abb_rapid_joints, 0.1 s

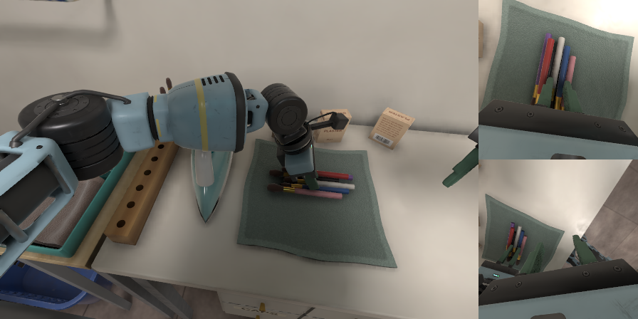R joints 138 62 -92 121 -75 98 -69, 420 -285 1011, 0 0 -100, -79 -62 0, 56. L joints 111 7 -91 76 94 -60 -24, 537 -106 855, 0 -47 -89, -100 0 0, 21. Torso joints 381. Base. Head 9 49. Camera 201 12 1280, 65 10 -75, 15 -99 0
T_ROB_R: MoveAbsJ [138.0,62.2,-92.5,120.8,-74.9,97.6,-68.8], vmax, fine, tool0;
T_ROB_R: g_MoveTo 56.2;
T_ROB_L: MoveAbsJ [110.8,7.4,-91.1,76.0,93.8,-60.3,-24.4], vmax, fine, tool0;
T_ROB_L: g_MoveTo 20.8;
Set_torso [380.8];
Set_base [0.0,0.0,0.0];
Set_head [8.7,48.6];

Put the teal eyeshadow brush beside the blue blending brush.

T_ROB_L: MoveAbsJ [111.5,7.6,-90.5,76.4,94.2,-61.1,-24.1], vmax, fine, tool0;
T_ROB_L: g_MoveTo 25.8;
Set_head [8.9,48.6];
